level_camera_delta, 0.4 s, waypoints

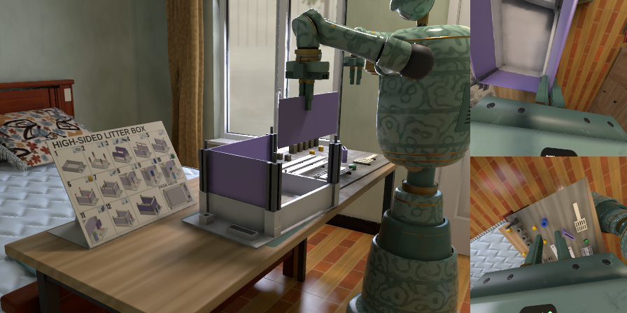R 576 132 2082, 0 100 0, 64 0 -77, 24. L 195 140 1181, 0 100 0, 76 0 -65, 5. Base. Camera 1265, 0 23 97, 100 0 0

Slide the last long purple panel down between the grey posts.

R500500500 L497532502500500500495 B500500500
